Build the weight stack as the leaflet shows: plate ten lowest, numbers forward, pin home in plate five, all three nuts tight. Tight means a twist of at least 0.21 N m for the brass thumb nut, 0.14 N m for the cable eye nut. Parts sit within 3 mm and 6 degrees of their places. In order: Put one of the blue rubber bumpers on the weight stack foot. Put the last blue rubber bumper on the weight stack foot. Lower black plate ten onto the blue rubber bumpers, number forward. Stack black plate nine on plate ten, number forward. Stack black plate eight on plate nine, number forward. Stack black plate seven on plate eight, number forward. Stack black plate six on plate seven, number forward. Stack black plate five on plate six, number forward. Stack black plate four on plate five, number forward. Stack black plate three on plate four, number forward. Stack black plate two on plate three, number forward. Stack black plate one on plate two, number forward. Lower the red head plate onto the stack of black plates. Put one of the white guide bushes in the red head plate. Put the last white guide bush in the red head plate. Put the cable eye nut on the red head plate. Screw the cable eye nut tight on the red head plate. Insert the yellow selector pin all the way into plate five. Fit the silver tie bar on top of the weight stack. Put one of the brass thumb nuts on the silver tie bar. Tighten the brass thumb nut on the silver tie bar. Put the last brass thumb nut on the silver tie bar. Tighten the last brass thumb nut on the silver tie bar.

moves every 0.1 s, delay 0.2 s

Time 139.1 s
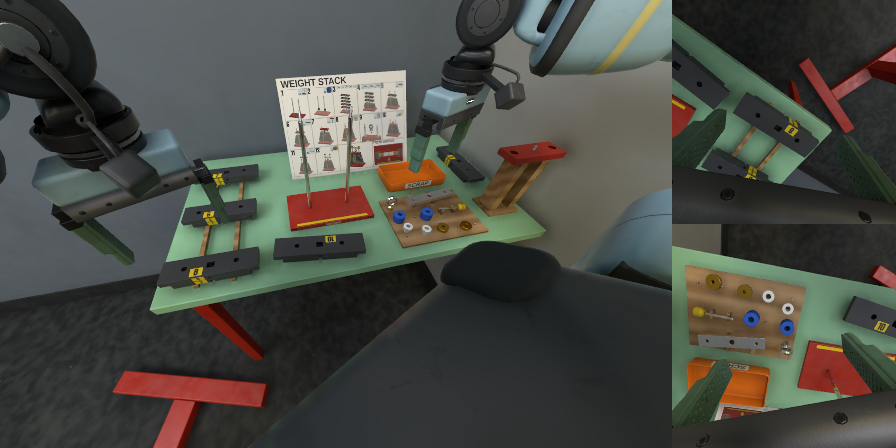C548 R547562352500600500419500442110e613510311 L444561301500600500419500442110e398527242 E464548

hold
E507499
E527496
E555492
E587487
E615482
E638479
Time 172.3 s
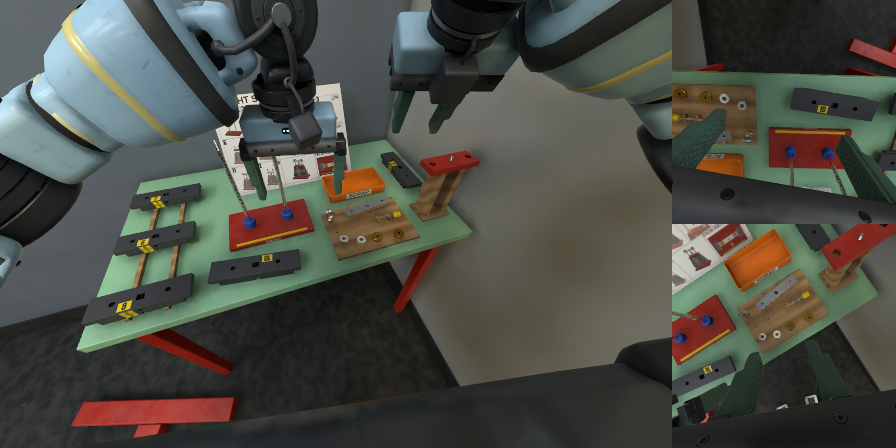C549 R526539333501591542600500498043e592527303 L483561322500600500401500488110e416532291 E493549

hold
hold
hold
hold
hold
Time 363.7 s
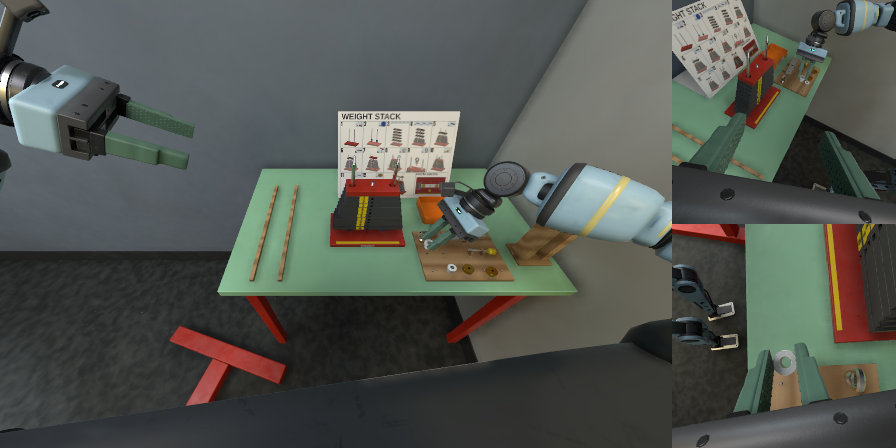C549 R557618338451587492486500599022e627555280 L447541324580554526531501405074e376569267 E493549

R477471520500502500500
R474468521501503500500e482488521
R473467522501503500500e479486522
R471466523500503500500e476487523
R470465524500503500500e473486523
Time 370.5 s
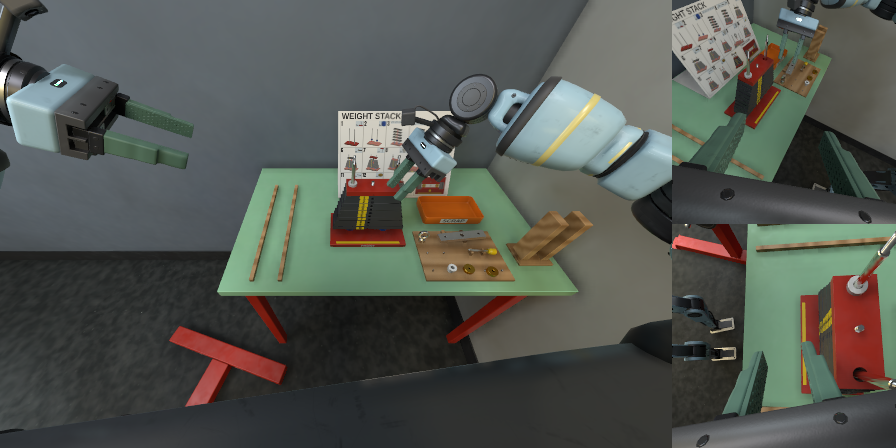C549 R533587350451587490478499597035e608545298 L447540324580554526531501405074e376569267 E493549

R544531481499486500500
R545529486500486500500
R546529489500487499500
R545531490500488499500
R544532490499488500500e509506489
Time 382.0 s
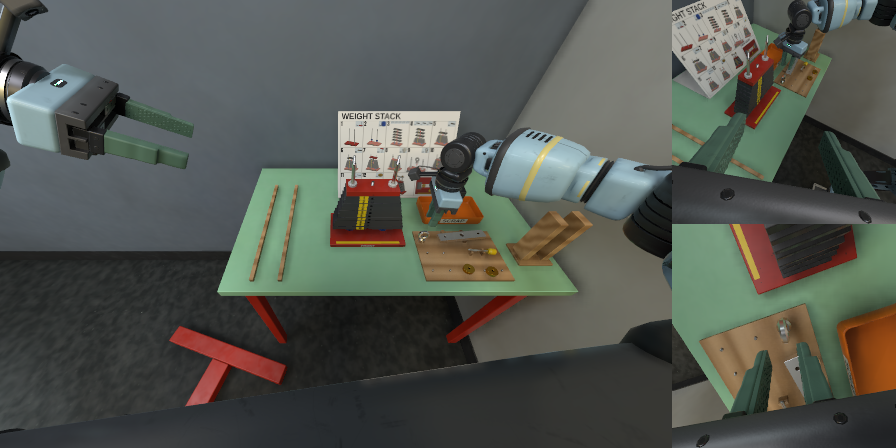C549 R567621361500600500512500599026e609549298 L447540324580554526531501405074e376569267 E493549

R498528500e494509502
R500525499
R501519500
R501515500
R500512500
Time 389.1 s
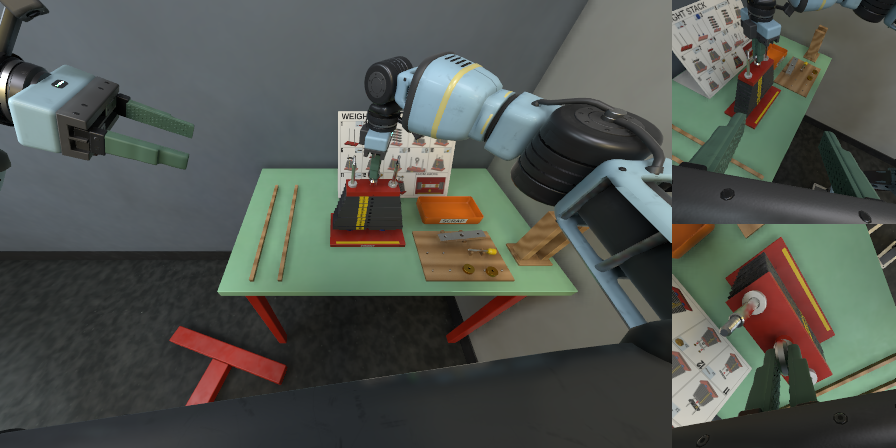C549 R523590373500600500458500409010e570538312 L447540324580554526531501405074e376569267 E493549

R499501500500554500500
R499501500500555500500
R499500500500555500500e499499500
R499500500500554500500
R500500500500554500500
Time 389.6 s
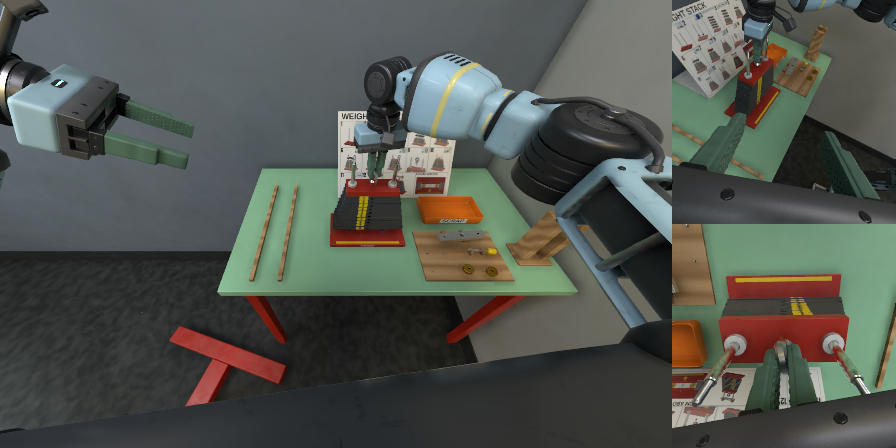C549 R523590373500600500401500489010e570537312 L447540324580554526531501405074e376569267 E493549

R500500500500555500500e500498500
R500500500500555500500
R500500500500555500500
R500500500500555500500e500498500
R500500500500554500500
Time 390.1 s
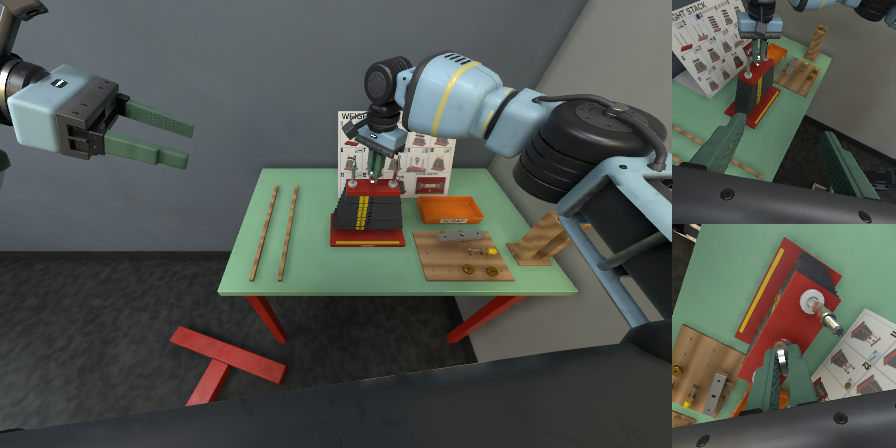C549 R523590373500600500432500573010e570537312 L447540324580554526531501405074e376569267 E493549

R500500500500554500500
R500500500500553500500e499498500
R500500500500543500500
R500500500500531500500
R500500500500517500500
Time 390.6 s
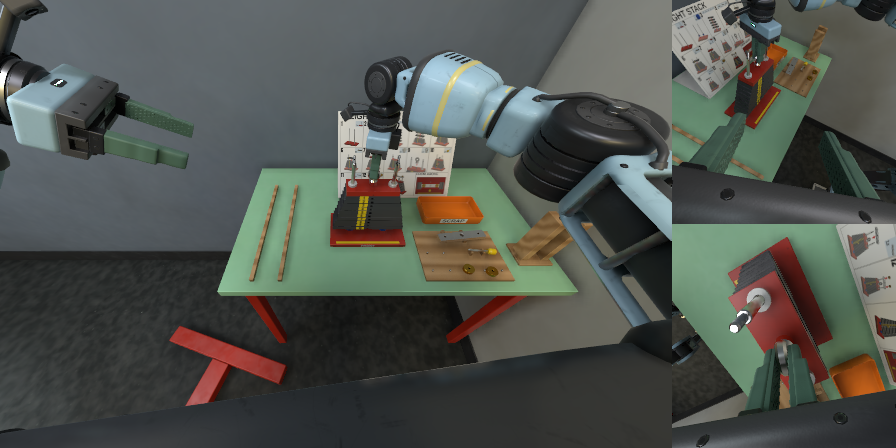C549 R523590373500600500534500594010e570536312 L447540324580554526531501405074e376569267 E493549

hold
R500500500500501500500
hold
hold
R500500500500500500534
hold
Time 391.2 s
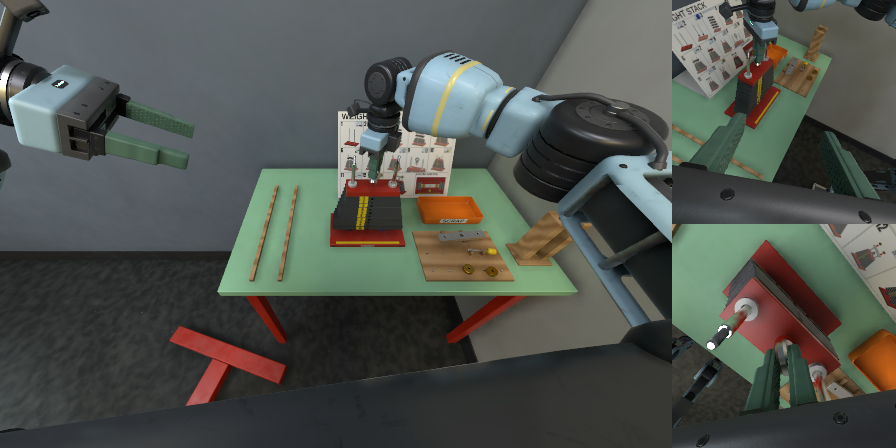C549 R523590373500600500553500585010e570536312 L447540324580554526531501405074e376569267 E493549

hold
hold
hold
hold
R500500500500498500500
R500500500500488500500
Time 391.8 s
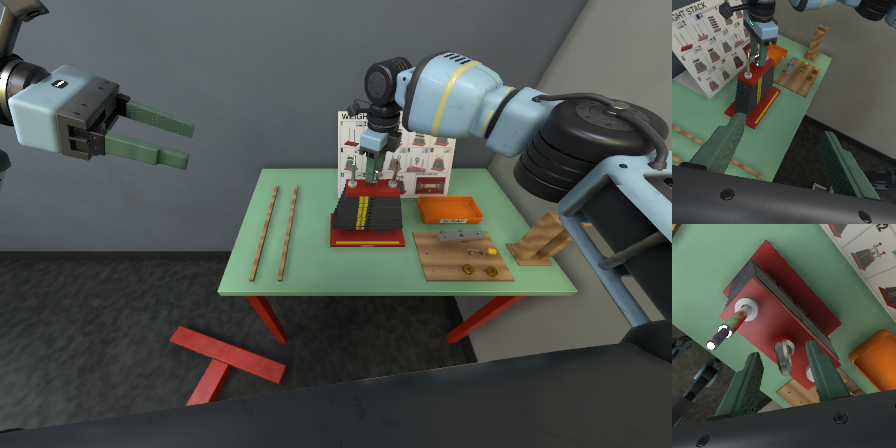C549 R523590373500600500553500585044e570536312 L447540324580554526531501405074e376569267 E493549

R500500500500476500500
R500500500500463500500e500498500
R500500500500452500500
R499499500500446500500
R499500499500445500500
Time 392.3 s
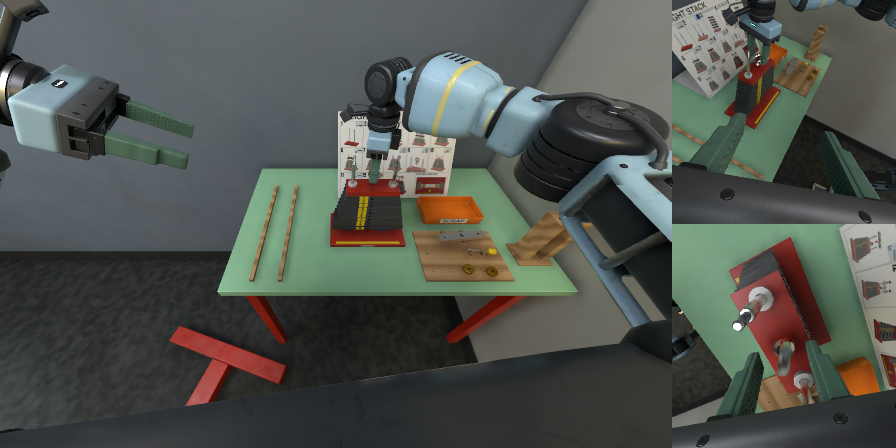C549 R523590373500600500512500599044e570536312 L447540324580554526531501405074e376569267 E493549

R500500500500445500500e500499500
R501500500500446500500
R500500500500446500500
R500500500500445500500
R500500500500445500500e498499501
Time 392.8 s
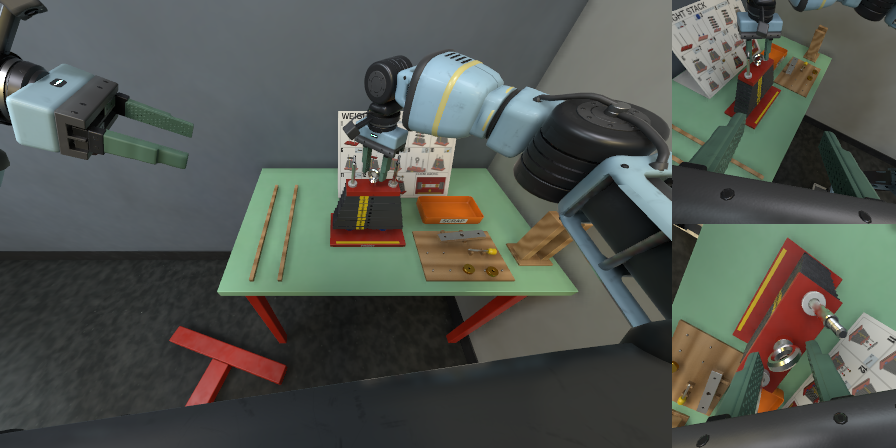C549 R523590373500600500428500569044e570536312 L447540324580554526531501405074e376569267 E493549

R500500500500446500500
R500500500500446500500
R500501500500445500500
R500500500500445500500e500500500
R500500500500446500500
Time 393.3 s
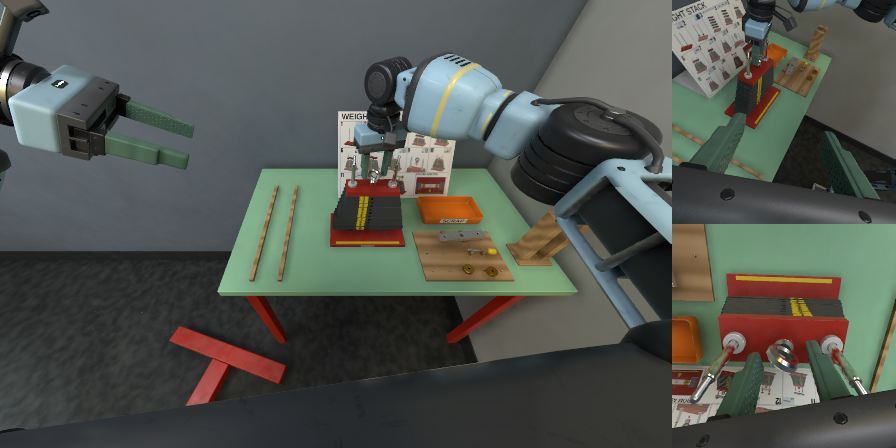C549 R523590373500600500407500464044e570537312 L447540324580554526531501405074e376569267 E493549

R500500500500446500500
R500501499500445500500e500499500
R500500500500445500500
R500499500501446500500
R500501499500446500500
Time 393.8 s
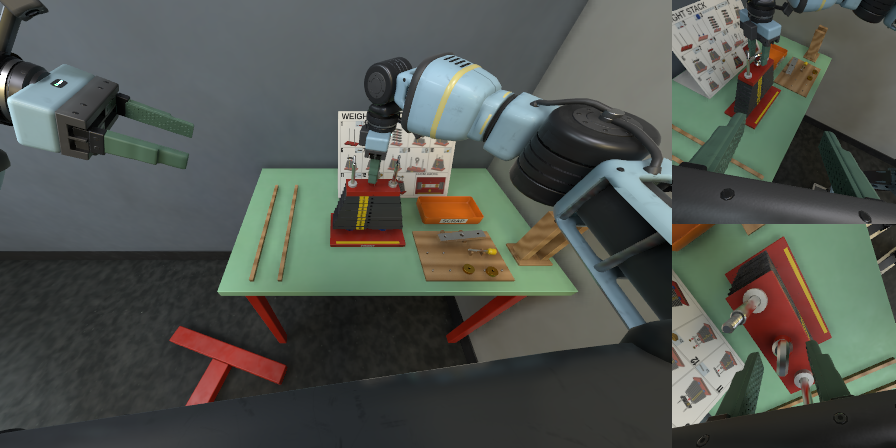C549 R523590373500600500483500402044e570538312 L447540324580554526531501405074e376569267 E493549

R501500500500445500500e500499500
R500500501500445500500
R500499500501446500500
R499500500500446500500
R500500500500445500500e500498500
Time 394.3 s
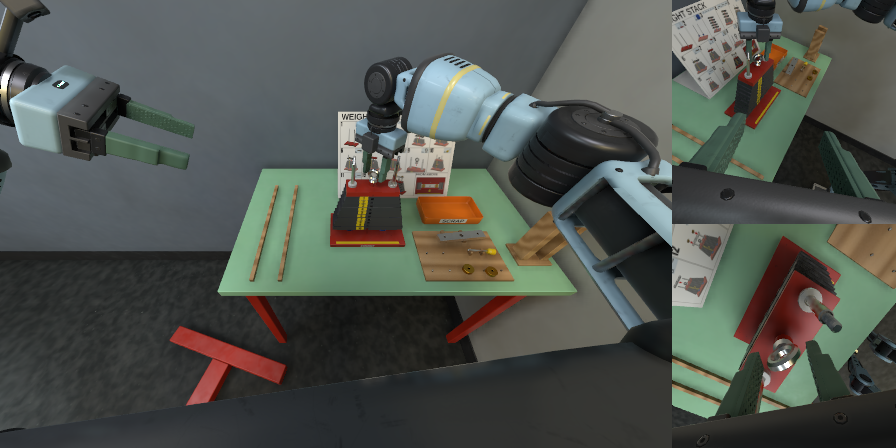C549 R523590373500600500575500434044e570538312 L447541324580554526531501405074e376569267 E493549

R499501500500445500500
R501500500500447500500
R500500500500457500500
R500500500500469500500
R500500500500483500500
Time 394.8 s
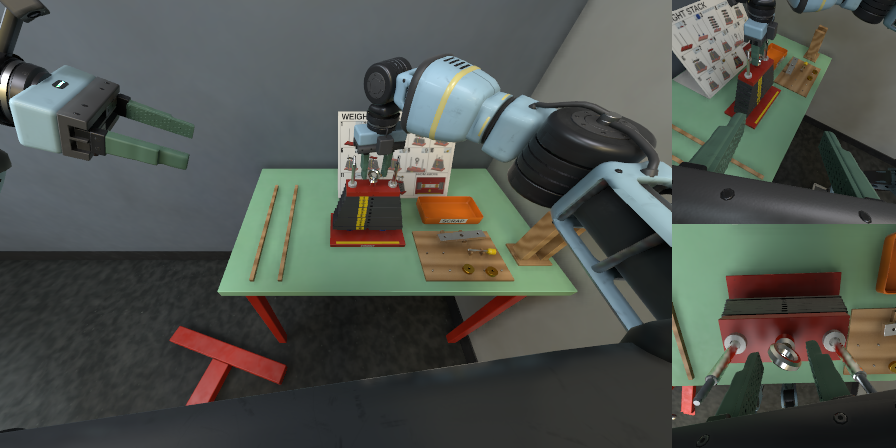C549 R523590373500600500596500527044e570539312 L447541324580554526531501405074e376569267 E493549

R500500500500495500460
R500500500500500500460
R500500500500500500465
hold
hold
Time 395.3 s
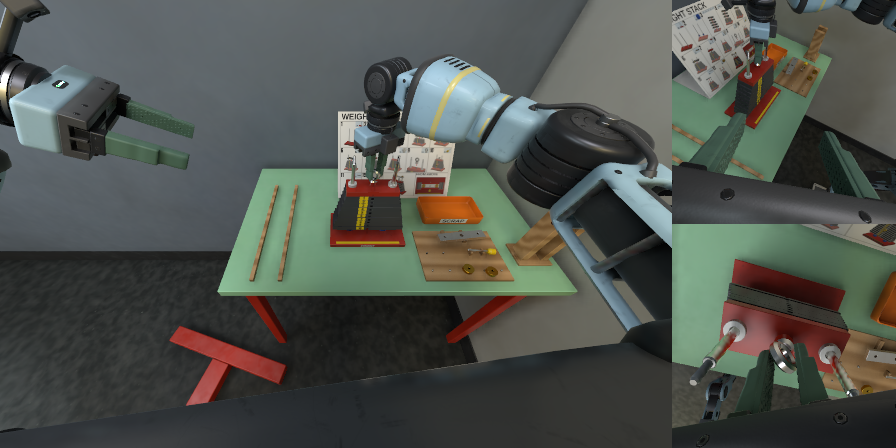C549 R523590373500600500588500547015e570539312 L447541324580554526531501405074e376569267 E493549

hold
R499501500500502500500
R499501500500512500500
R499501500500524500500e501497499
R500501500500538500500
R500501500500549500500
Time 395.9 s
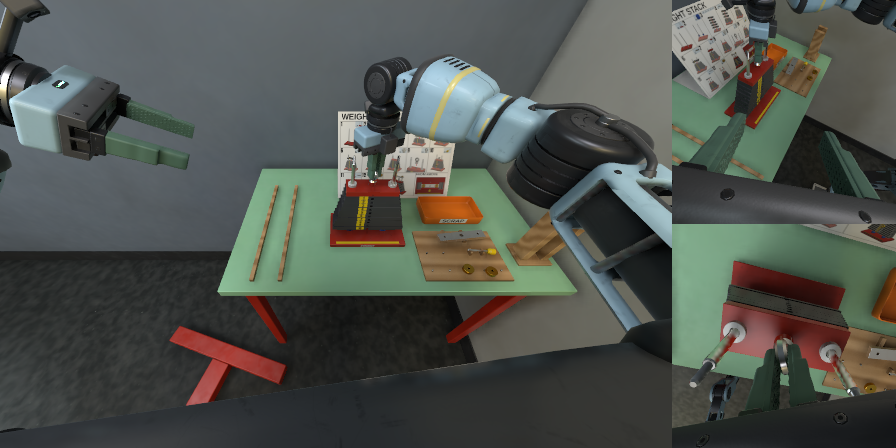C549 R523590373500600500591500540010e570539312 L447541324580554526531501405074e376569267 E493549

R500501501500553500500
R500501501500554500500e499498500
R500502500500555500500
R500502500500555500500
R500501500500555500500e500499500
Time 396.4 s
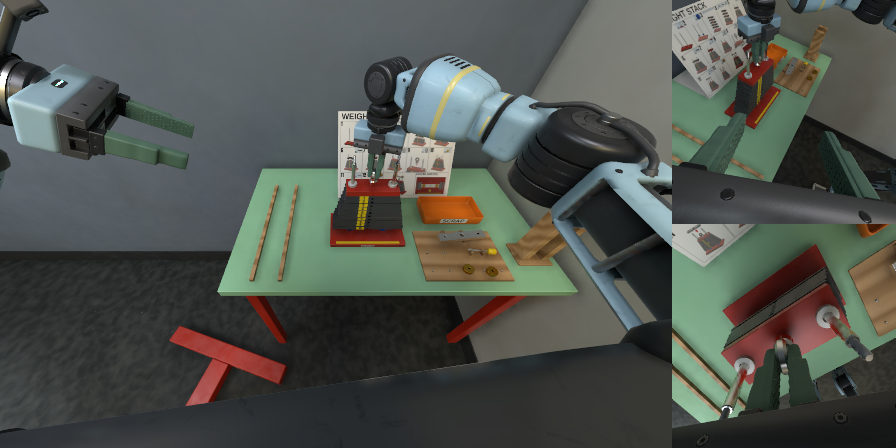C549 R523590373500600500590500456010e570538312 L447540324580554526531501405074e376569267 E493549

R500501500500555500500
R500501500500555500500
R500501500500555500500e499499501
R500501500500555500500
R500501500499554500500
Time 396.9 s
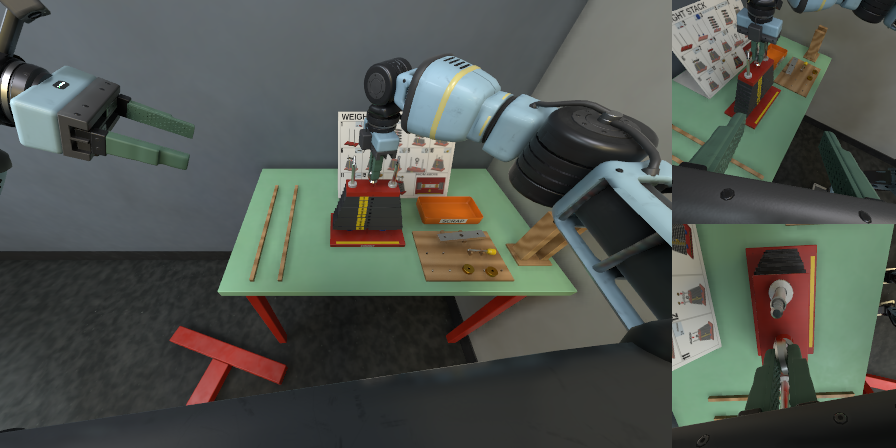C549 R523591373500600500508500400010e570539312 L447541324580554526531501405074e376569267 E493549

R500501499499554500500e500499500
R500501499500555500500
R500501499499555500500
R500501499499555500500e499499500
R500501499500554500500
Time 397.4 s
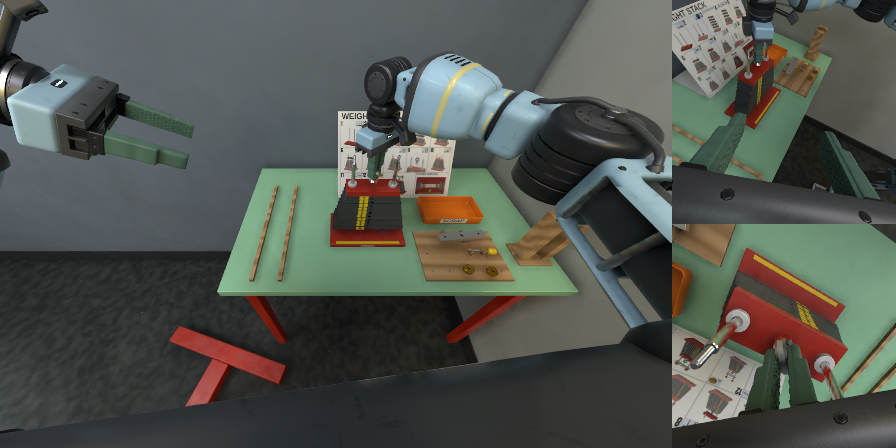C549 R523590373500600500419500442010e570537312 L447540324580554526531501405074e376569267 E493549

R499501499499554500500
R499501499499555500500e498499500
R499501499500555500500
R499501499500554500500
R499501499500555500500e500498500
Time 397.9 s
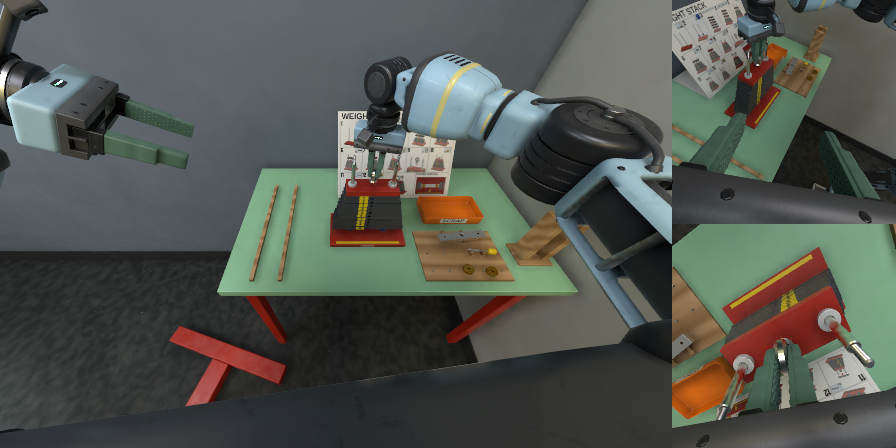C549 R523590373500600500408500540010e570537312 L447540324580554526531501405074e376569267 E493549

R499501499500555500500
R499501499500555500500
R498501500500554500500
R498501500500552500500e499497499
R498501500500543500500
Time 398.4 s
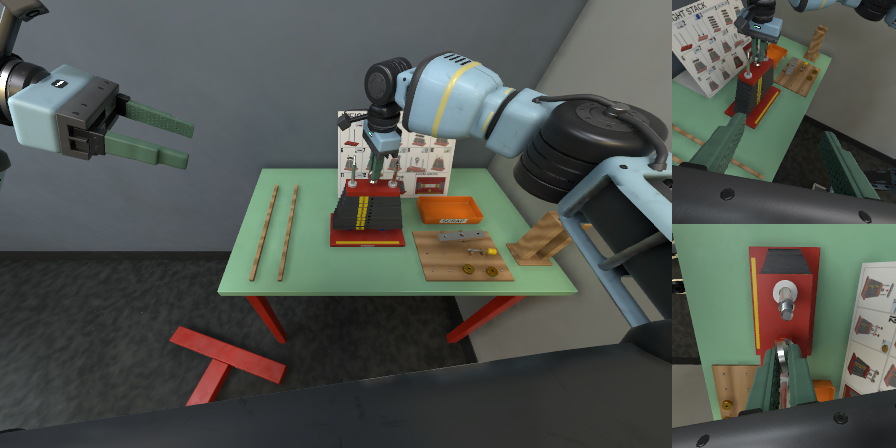C549 R523590373500600500487500599010e570537312 L447540324580554526531501405074e376569267 E493549

R498501500500531500500
R499501500500517500500
hold
hold
R498501500500500500534
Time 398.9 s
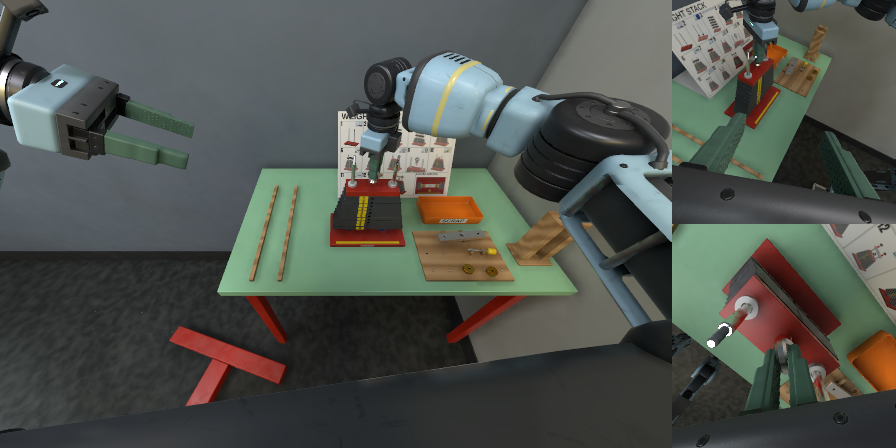C549 R523590373500600500553500585010e570536312 L447540324580554526531501405074e376569267 E493549

hold
hold
hold
hold
hold
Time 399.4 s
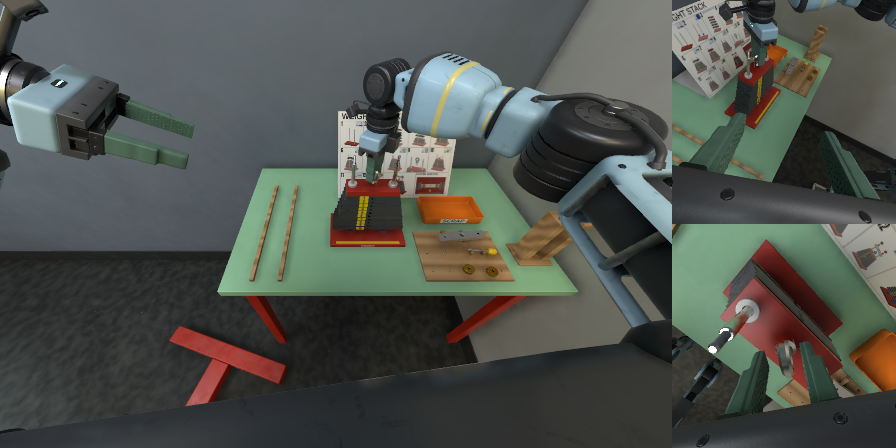C549 R523591373500600500553500584040e570536312 L447540324580554526531501405074e376569267 E493549

R501500501500498500500
R501500501500488500500
R500500500500476500500
R500500500500462500500
R500500500500452500500e501499499
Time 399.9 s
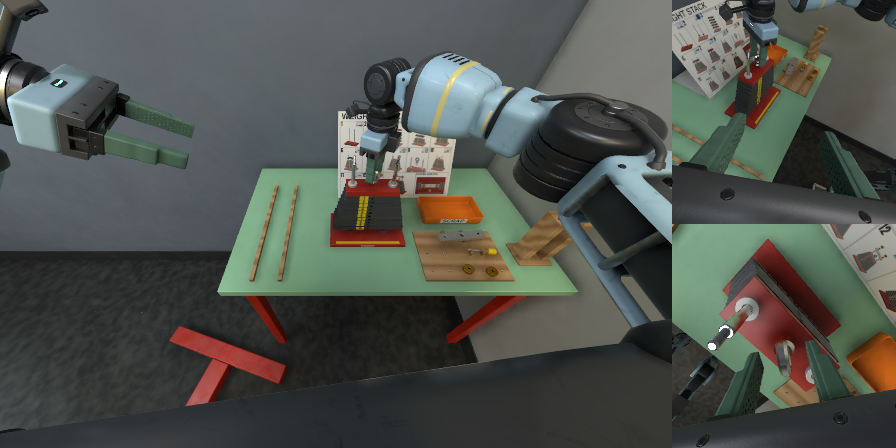C549 R523591373500600500547500588044e570536312 L447540324580554526531501405074e376569267 E493549

R500499500500447500500
R500499500500445500500
R500500500500445500500
R500500500500446500500e500498500
R500500500500446500500
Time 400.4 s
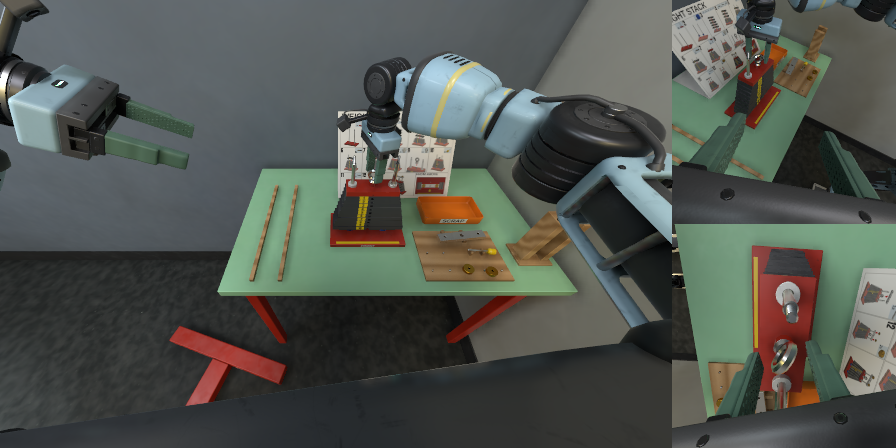C549 R523590373500600500462500592044e570537312 L447540324580554526531501405074e376569267 E493549

R500500500500445500500
R500501500499445500500
R500500500500446500500e499500501
R500500500500446500500
R501500500500445500500
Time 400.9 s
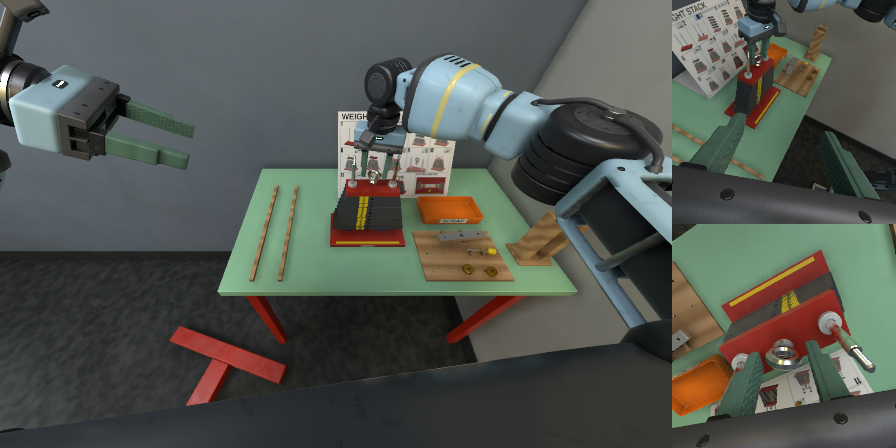C549 R523591373500600500401500515044e570538312 L447541324580554526531501405074e376569267 E493549

R500501499500445500500
R500501499500445500500e500498500
R500500500500445500500
R499499500500446500500
R500501500500446500500
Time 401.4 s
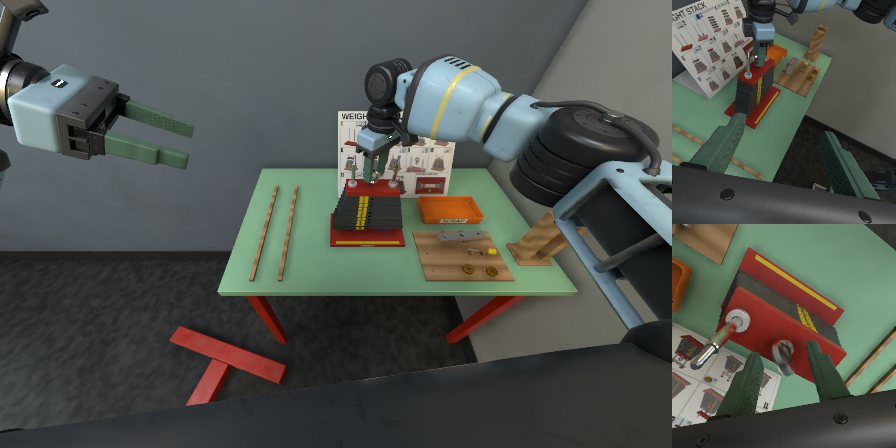C549 R523591373500600499436499423044e570538312 L447540324580554526531501405074e376569267 E493549

R500500500500445500500e500499500
R500500500501445500500
R499499500501446500500
R500500500500446500500
R500500501500445500500e499499500
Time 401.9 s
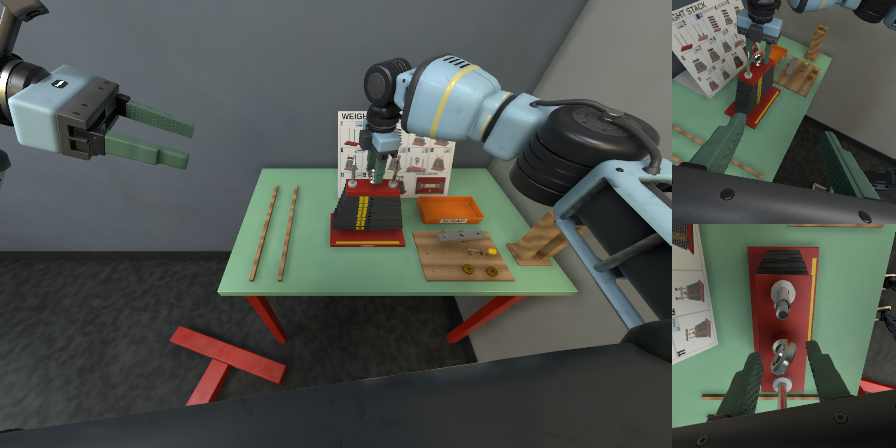C549 R523591373500600500533500406044e570538312 L447540324580554526531501405074e376569267 E493549

R500500500500445500500
R500499500500446500500
R500501500500446500500
R500501500500447500500e500498500
R500500500500457500500
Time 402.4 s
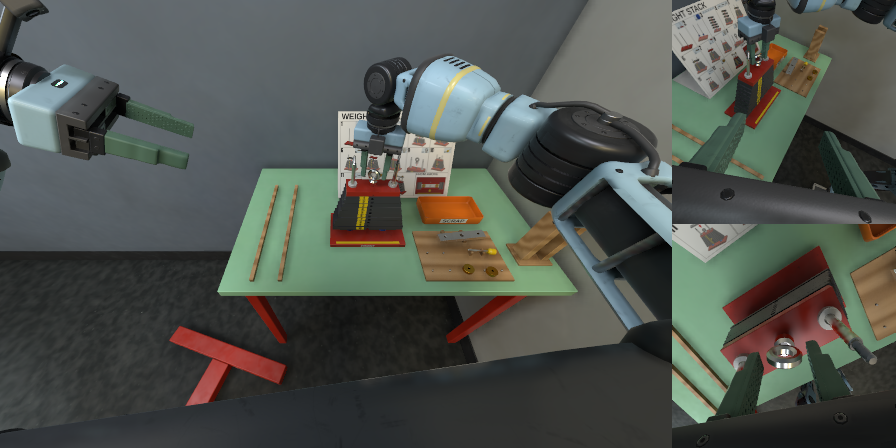C549 R523590373500600500598500479044e570539312 L447540324580554526531501405074e376569267 E493549

R500499500500469500500
R501500500500483500500
R500500500500495500460
R500500500500500500460
R500500500500500500460
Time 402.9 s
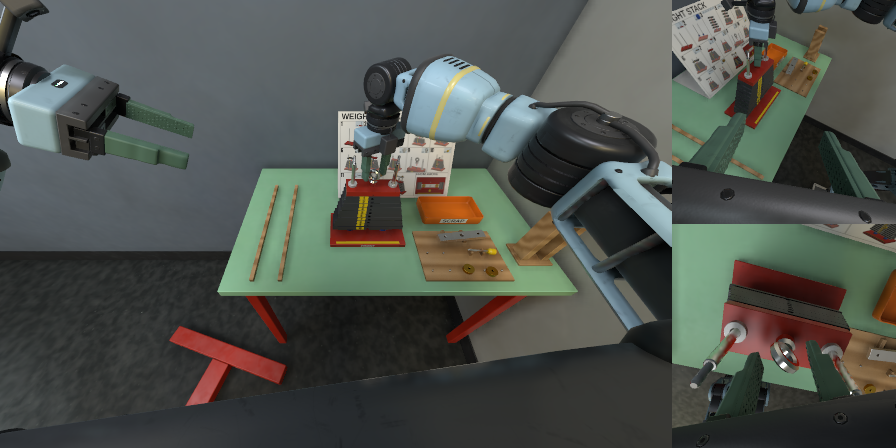C549 R523590373500600500588500547044e570539312 L447540324580554526531501405074e376569267 E493549

hold
hold
hold
R499500500500502500500
R499500500500512500500
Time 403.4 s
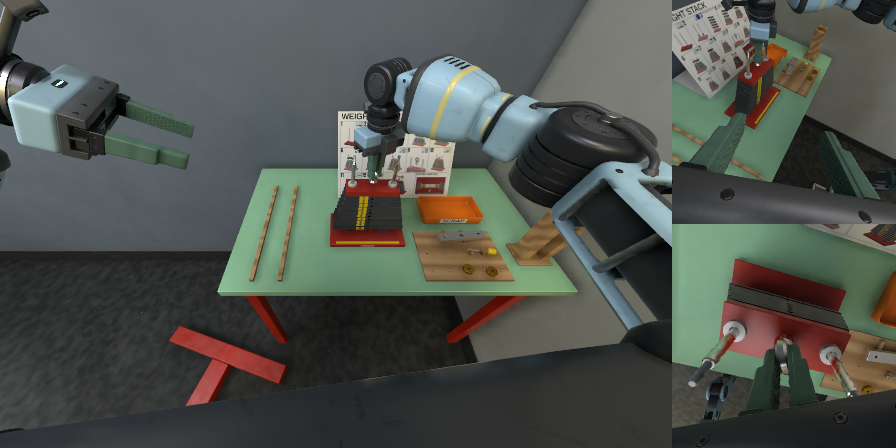C549 R523590373500600500588500547010e570539312 L447540324580554526531501405074e376569267 E493549

R499501500500524500500
R499501500500537500500
R499501500500548500500e500498500
R500501501500554500500
R500501500500555500500
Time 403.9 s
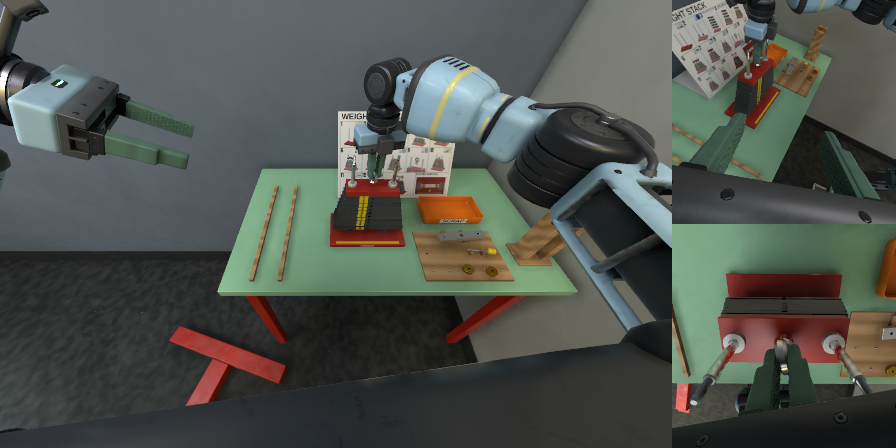C549 R523591373500600500599500515010e570539312 L447540324580554526531501405074e376569267 E493549

R500501500500555500500
R500501501500554500500e499498500
R500501501500554500500
R500501500500555500500
R500501500500555500500e499498501
